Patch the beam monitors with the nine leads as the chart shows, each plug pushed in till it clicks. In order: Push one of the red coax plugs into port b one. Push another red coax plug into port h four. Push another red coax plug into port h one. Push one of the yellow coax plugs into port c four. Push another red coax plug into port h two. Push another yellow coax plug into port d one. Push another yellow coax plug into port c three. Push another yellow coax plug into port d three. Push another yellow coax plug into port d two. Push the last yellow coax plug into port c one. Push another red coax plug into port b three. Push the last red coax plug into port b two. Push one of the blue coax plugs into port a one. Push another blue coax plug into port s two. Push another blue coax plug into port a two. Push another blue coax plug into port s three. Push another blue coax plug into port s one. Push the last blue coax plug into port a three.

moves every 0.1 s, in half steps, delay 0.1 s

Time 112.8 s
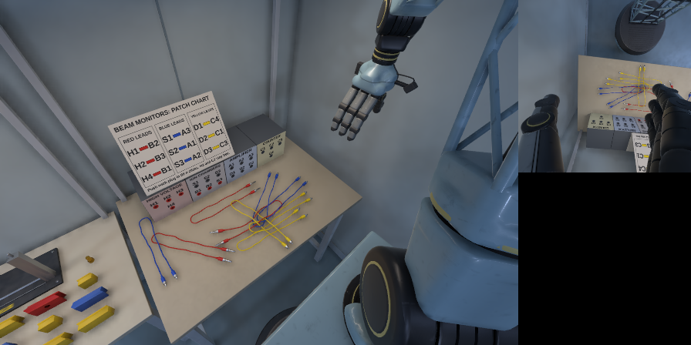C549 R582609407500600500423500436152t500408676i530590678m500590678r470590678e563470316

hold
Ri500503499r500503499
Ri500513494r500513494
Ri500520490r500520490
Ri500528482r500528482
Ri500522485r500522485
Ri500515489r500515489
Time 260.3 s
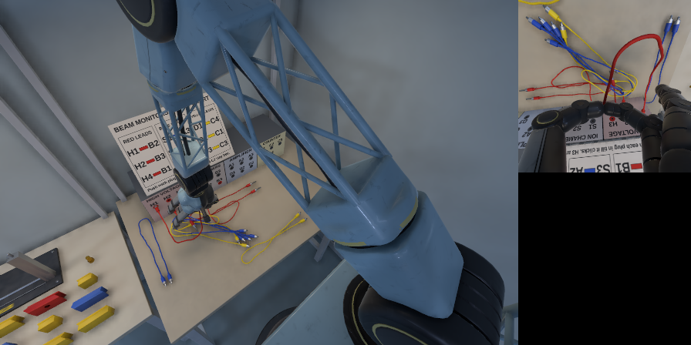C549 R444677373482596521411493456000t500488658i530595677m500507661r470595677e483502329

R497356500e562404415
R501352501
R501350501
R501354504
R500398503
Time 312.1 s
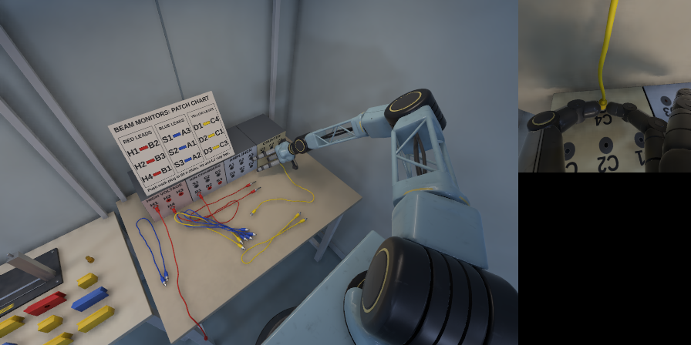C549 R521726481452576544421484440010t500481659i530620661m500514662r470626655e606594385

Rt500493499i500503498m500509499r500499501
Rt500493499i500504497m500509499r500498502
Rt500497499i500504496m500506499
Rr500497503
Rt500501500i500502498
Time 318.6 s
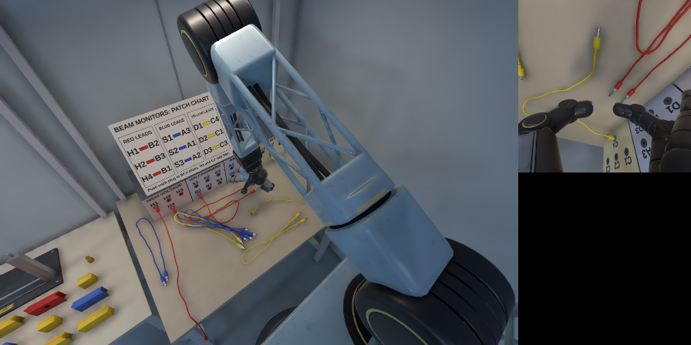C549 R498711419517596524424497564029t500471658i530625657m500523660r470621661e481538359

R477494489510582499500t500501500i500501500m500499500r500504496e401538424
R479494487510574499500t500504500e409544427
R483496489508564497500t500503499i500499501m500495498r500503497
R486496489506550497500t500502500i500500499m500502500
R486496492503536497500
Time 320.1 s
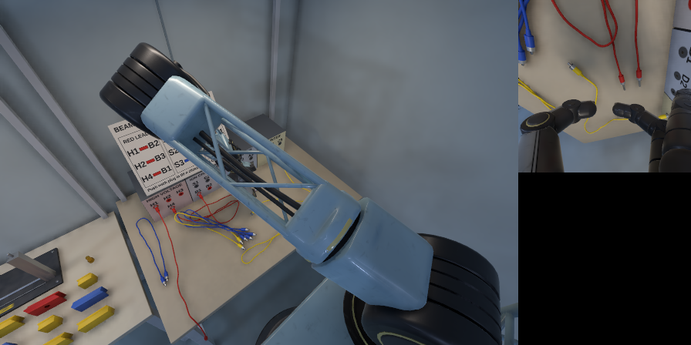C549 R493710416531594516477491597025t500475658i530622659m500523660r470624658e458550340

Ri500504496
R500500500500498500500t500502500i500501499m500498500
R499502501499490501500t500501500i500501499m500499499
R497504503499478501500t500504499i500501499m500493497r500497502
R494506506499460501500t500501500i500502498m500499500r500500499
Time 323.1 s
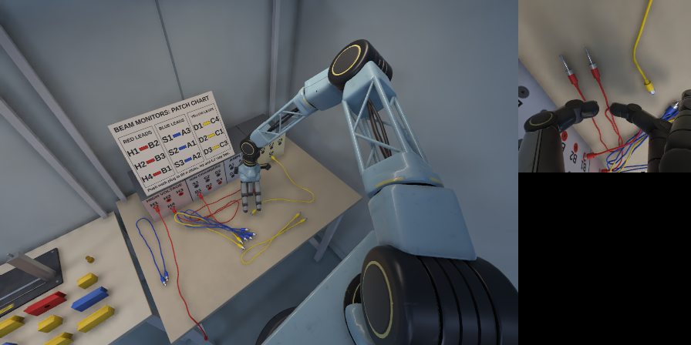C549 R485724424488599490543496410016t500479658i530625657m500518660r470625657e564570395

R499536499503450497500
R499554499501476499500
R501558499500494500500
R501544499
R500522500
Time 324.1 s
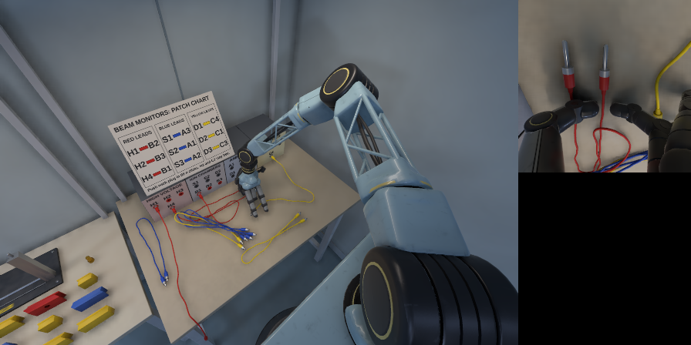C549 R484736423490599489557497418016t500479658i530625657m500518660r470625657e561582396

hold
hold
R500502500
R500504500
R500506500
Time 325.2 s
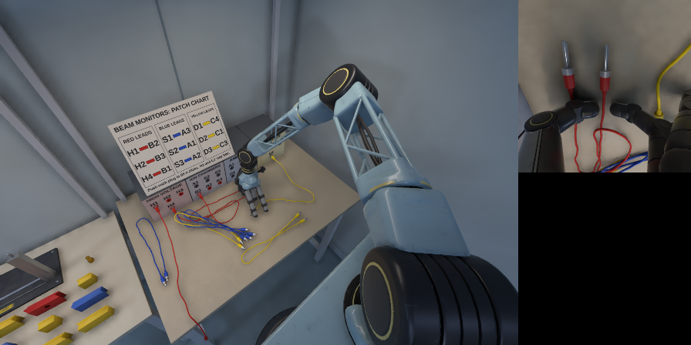C549 R484736424490599489557497418012t500481657i530625657m500517660r470625657e561582396

Rt500504500m500495500
Rm500495500
R501502499t500503500m500495500
Rt500503501m500495501
R501502499t500503501m500496501
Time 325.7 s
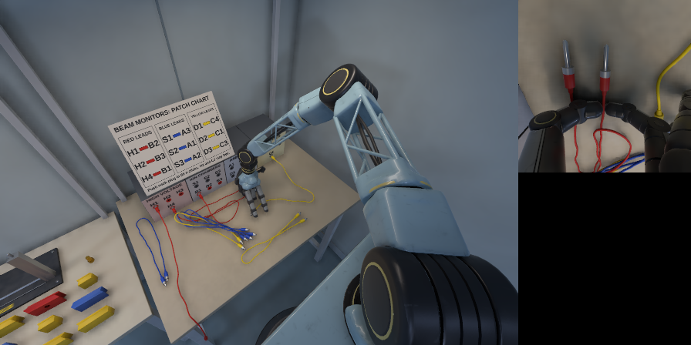C549 R484737424490599489557497418000t500486657i530625657m500509660r470625657e561582396

Rt500504500m500495500
Rt500504500m500495500
Rt500501500m500497499
Rt500507496i500496503m500487493r500498502
Rt500513492i500493506m500479485r500494505
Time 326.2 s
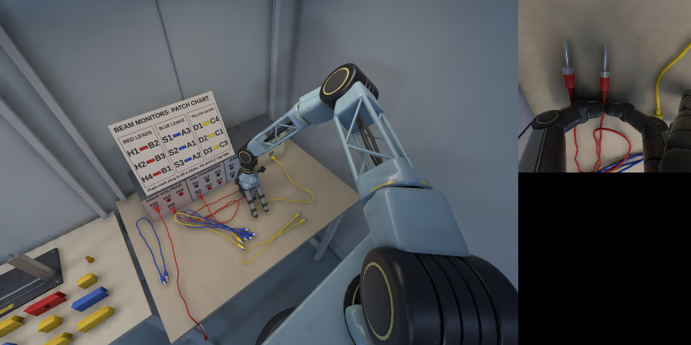C549 R484736423490599489557497418000t500487658i530624658m500508661r470624657e561582396

Rt500516490i500493506m500474481r500491508
R500502500i500492506r500492507
Rt500515490i500492506r500492506
Ri500492506r500492506
Rt500516489i500492506r500494504
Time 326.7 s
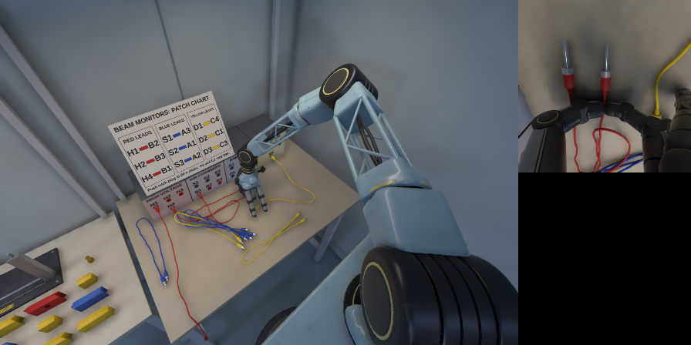C549 R485736423491599489557496418000t500488658i530618663m500507660r470610669e561582396

hold
Rr500499500
Ri500492506
hold
hold
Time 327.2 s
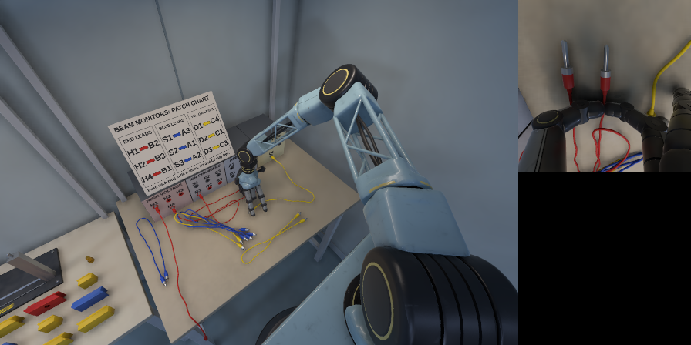C549 R485736423491599488557495418000t500488658i530616664m500507660r470605672e561583396

Ri500492506m500474481
hold
Rr500503498
hold
hold
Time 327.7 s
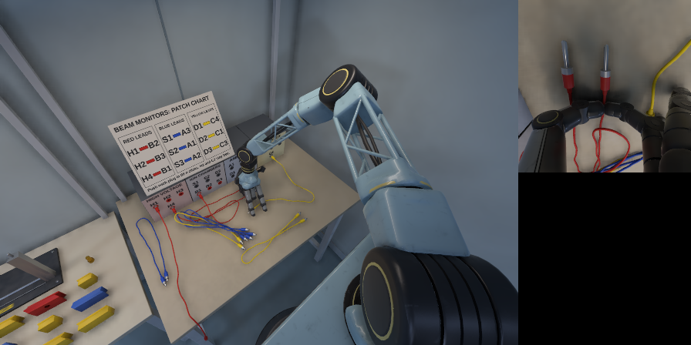C549 R485736423492599488557495418000t500488658i530615665m500507660r470605672e561583396

R500488500
R501476501
R516458507501504501500
R535448510499508501500
R558454515494514500500t500514490m500476483r500503498
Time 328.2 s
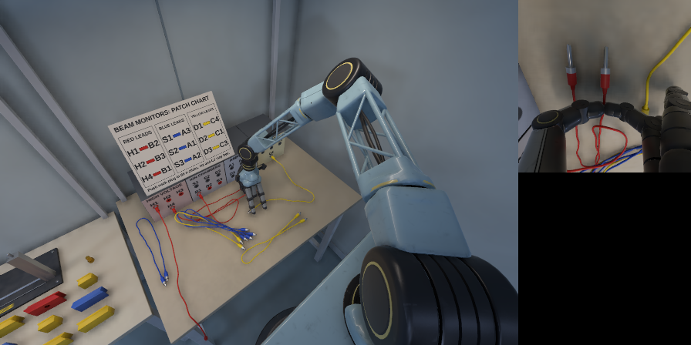C549 R488729424491599489555496417000t500488658i530609670m500507660r470604673e564576395

R575474515492516500500t500513492i500499501m500478486
R581498518490518499500t500514490m500476483
R578512518492516500500t500516489m500474481
R559530514493512501500t500514491m500478484r500503498e547538496
R535542510496508501500t500510494i500499500m500483489r500501499e527546498
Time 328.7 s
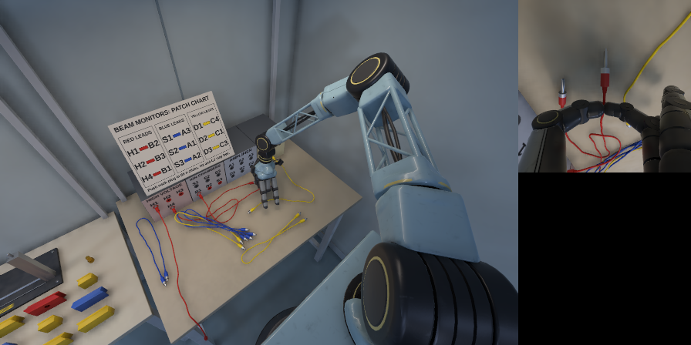C549 R507729429488598483543489410000t500488658i530606672m500507661r470604673e579577394

R514542503t500509495m500485491r500502499e507542501
R504530501t500508495i500502499m500486491r500503498
R501514499t500510494m500484490r500505497
R500504500501500499500t500509494m500486491
hold
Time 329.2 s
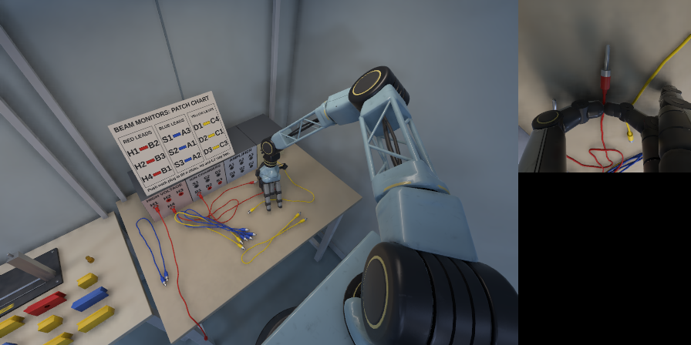C549 R508735429489598483542489410000t500487659i530605672m500507661r470606672e580583394

Ri500503498
Rr500501499
hold
Rt500507495i500504497m500489492r500503498
Rt500499497i500505496m500499496r500506496
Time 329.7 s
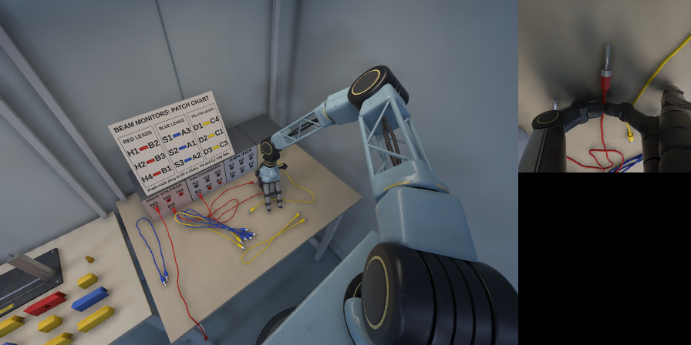C549 R508735429489598483542489410000t500487659i530605672m500507661r470605672e580583394

Rt500491499i500513490m500511498r500514490
Rt500488500i500514490m500515500r500518486
Rt500489501m500515501
Rt500494500m500508501
Ri500505496r500504496
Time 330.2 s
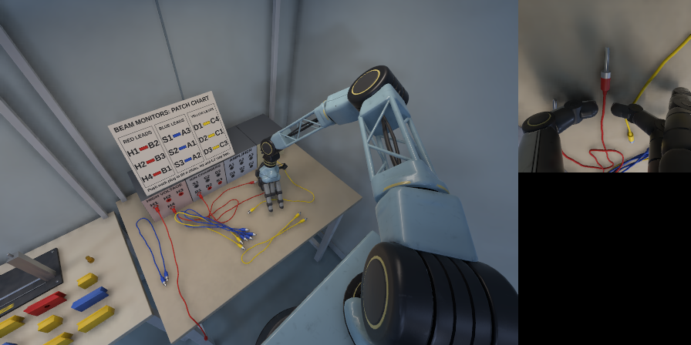C549 R508735429489598483542489410024t500476658i530618663m500523660r470624658e580583394

Ri500505495
Ri500505495
Ri500505496r500504496
Ri500503497r500503497
hold
Ri500505496
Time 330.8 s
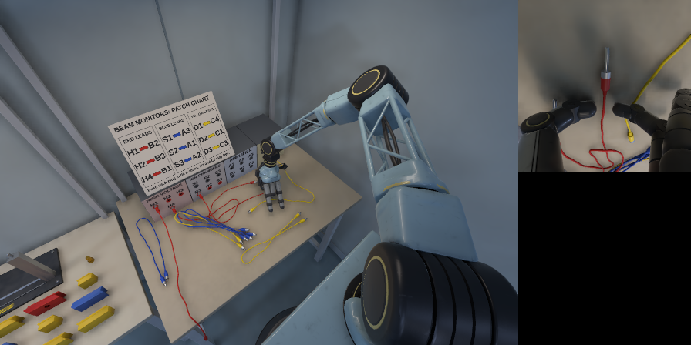C549 R508735429489598483542489410024t500475657i530618663m500523660r470620661e580583394

Ri500505496r500503497
Ri500508493
Ri500504496r500503497
Rr500503497
Rr500503497
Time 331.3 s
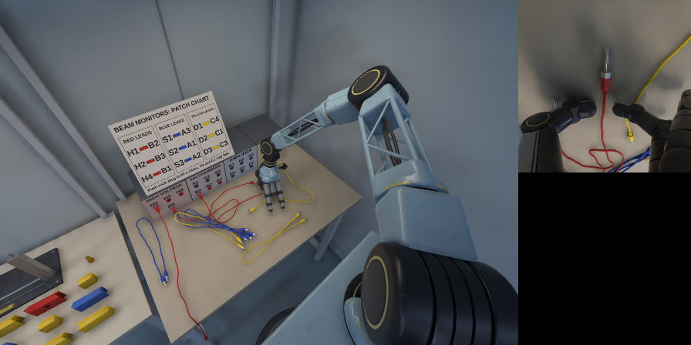C549 R508735429489598483542489410024t500475658i530624657m500523660r470618663e580583394

R500488500r500506494
R501470501
R503454503499512501500
R504454501493532504500
R507462501489552509500
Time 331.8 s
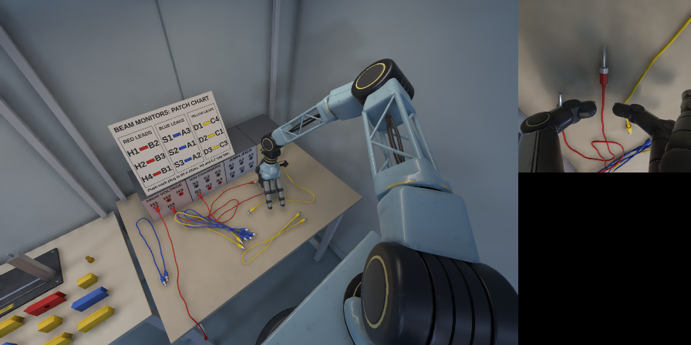C549 R508726430485597482528487405024t500475658i530625657m500523660r470619662e583577393

R510472501486566514500
R510478501485574518500
R508480500485576524500
R507480499487576524500
R507480499492574526500
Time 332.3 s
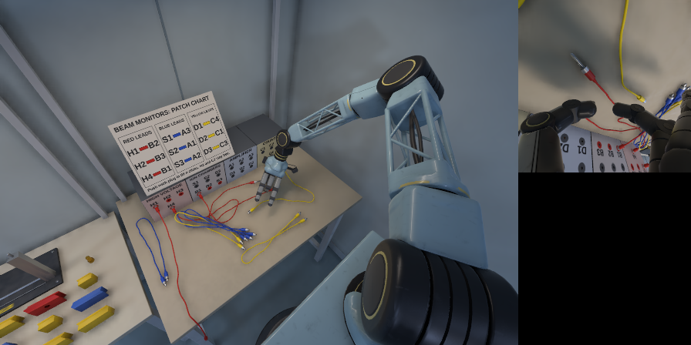C549 R510721430461591488474477406024t500475658i530625657m500523660r470619662e599575388

R507482499496576524500
R508490497500576523500
R506494494502576518500
R501498493503572514500
R500498494504570510500
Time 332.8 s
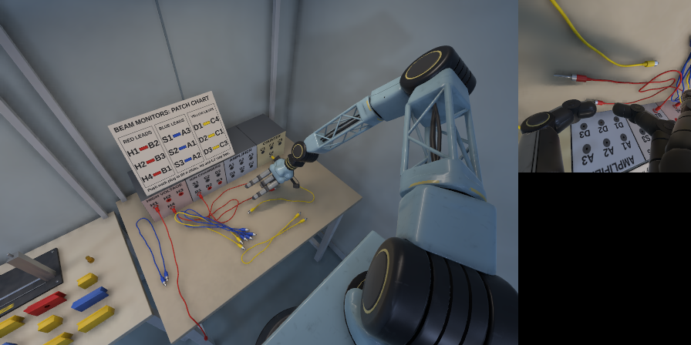C549 R511718430448583518427467440024t500475658i530625657m500523660r470619662e603565385

R500498497506570506500
R501496499506570500500e370444526
R500494497503570494500
R501492499501568490500e350450515
R500490500499564487500e353456506
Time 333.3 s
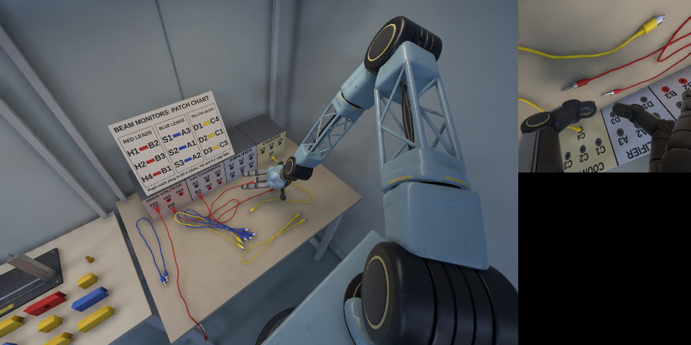C549 R512717430468582547406468492024t500475658i530625657m500523660r470619662e574552390

R500490500494560486500
R497490500491556486500
R494490500490552487500
R497490500489548489500e384468481
R499490501489546492500e391472477
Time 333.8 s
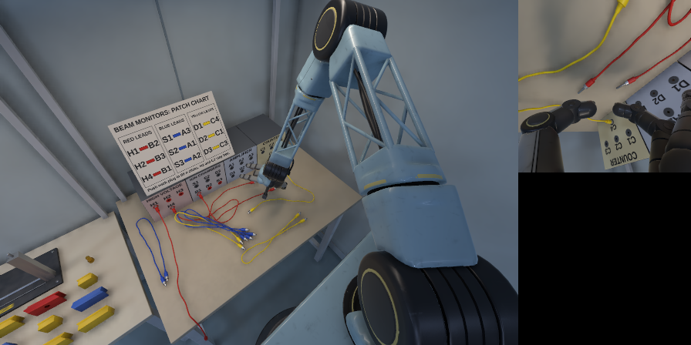C549 R513715430501588548412478543024t500475658i530625657m500523660r470619662e543543388

R501492501487542493500e394476474
R496492501489536494500e404480472
R496492501489532494500e416484474
R497494503490530496500
R499492504490530496500e443492480
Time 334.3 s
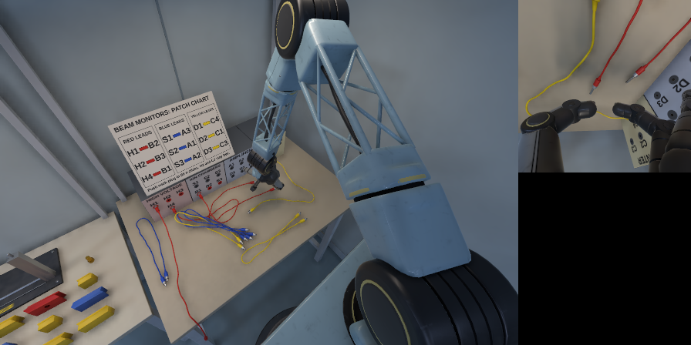C549 R513713430516591538427485567024t500475658i530625657m500523660r470619662e523538382

R497492506490532499500e484500496
R500490506490538499500e533506513
R504490504490540499500e554512520
R503490503492534500500e541510515
R500492500494524500500
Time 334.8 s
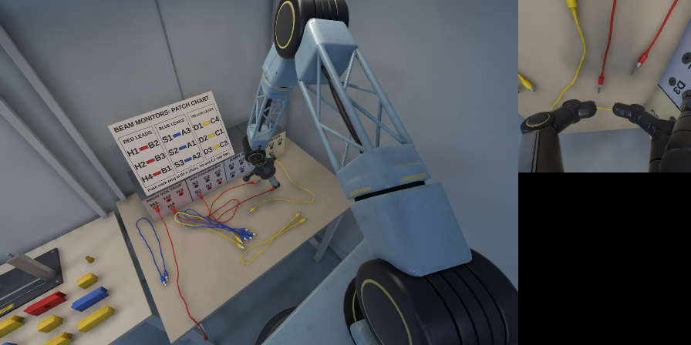C549 R514711431526594524451492587024t500475658i530625657m500523660r470619662e528539384

R499496499499514499500
R500500500
R500500500500500500500
hold
hold
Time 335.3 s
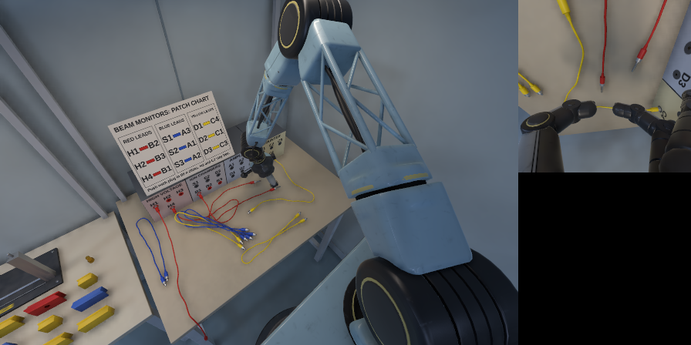C549 R513710431528594521457492590024t500475658i530625657m500523660r470619662e529540384

hold
hold
R503516503504500496500
R504536504508502489500
R506564506518506476500e434576507
R506580508525508466500e411608505
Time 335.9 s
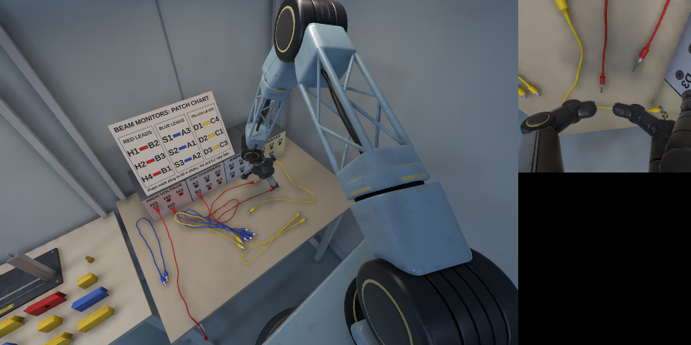C549 R514715431533591524457491590024t500475658i530625657m500523660r470619662e521547385

R506586508527506467500e404618498
R501580510522504474500
R503564506514502483500
R503546503
R501524501
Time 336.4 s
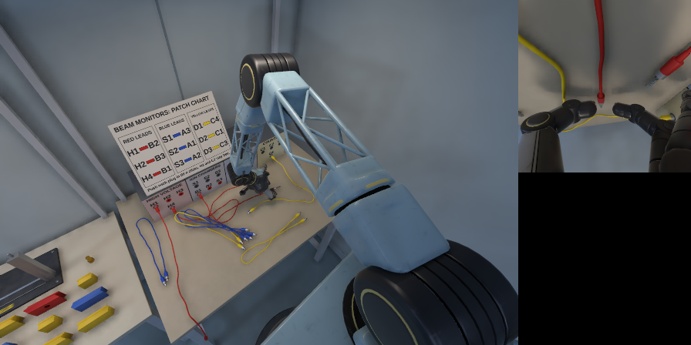C549 R516733433553577536459486590024t500475658i530625657m500523660r470619662e506571385

hold
hold
hold
Rt500499501
hold
Rt500499502
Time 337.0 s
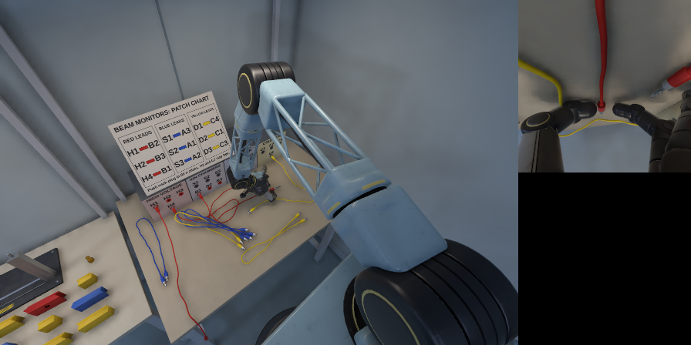C549 R516735434553577537458486590024t500476658i530625657m500523660r470619662e505572384

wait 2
Rt500502501m500497500
Rt500504500m500495500
Rt500504500m500495500
Rt500504500m500495500
Rm500495500
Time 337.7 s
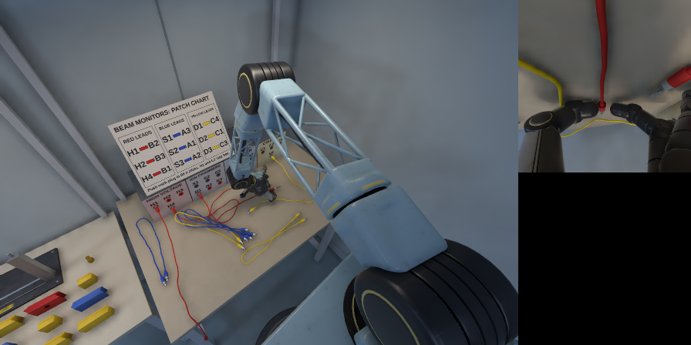C549 R516735433553577537458486590015t500479658i530625657m500518660r470619662e505572384

Rt500503500m500495500
Rt500503500m500495500
Rt500504500m500495500
Rm500495500
Rt500503498i500498502m500493496r500505496
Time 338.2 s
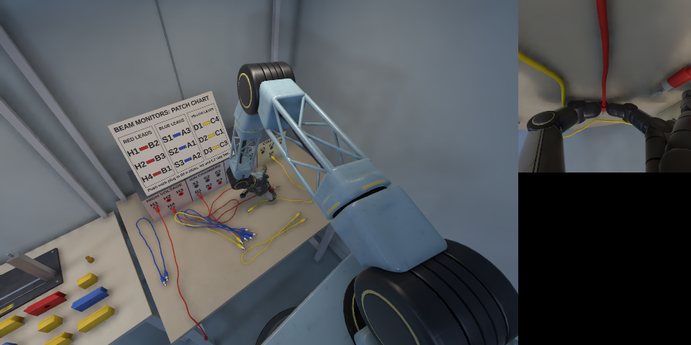C549 R516735433553577537458486590007t500483658i530625657m500512661r470619662e505572384

Rt500508494i500494505m500484489r500501499
Rt500514490i500493506m500476482r500497502
Ri500492506r500493506
Rt500515492i500492506m500476484r500493505
Rt500513493i500492506m500479487r500495503
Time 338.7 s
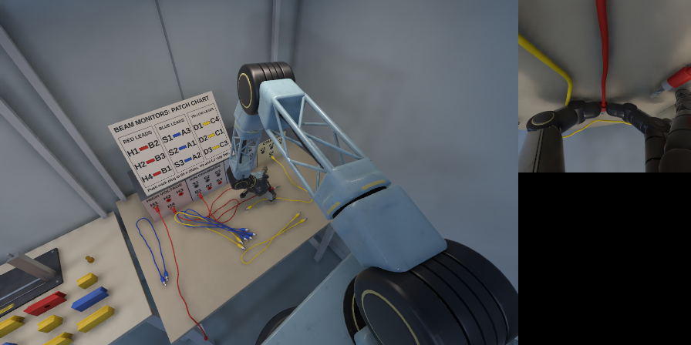C549 R516735434552577537459485590006t500483658i530616664m500512660r470611668e505572384

Rt500512494i500492505m500481488r500496503
Rt500513492i500492505m500478486r500494504
Rt500516491i500492505m500475483
Rt500516490i500492505m500474482r500498501
Ri500492505r500499500
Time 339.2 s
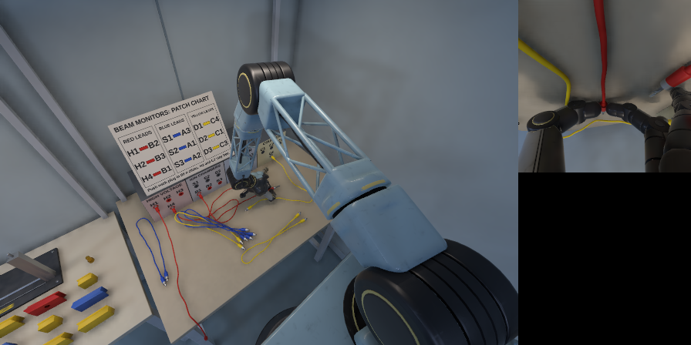C549 R516735434552577537459484590006t500483658i530612666m500512661r470605672e505572384

Ri500492505r500499500
Ri500492505r500497501
Ri500492505r500495502
Ri500505497r500506496
Ri500514489r500515490
hold
Ri500513488r500514490
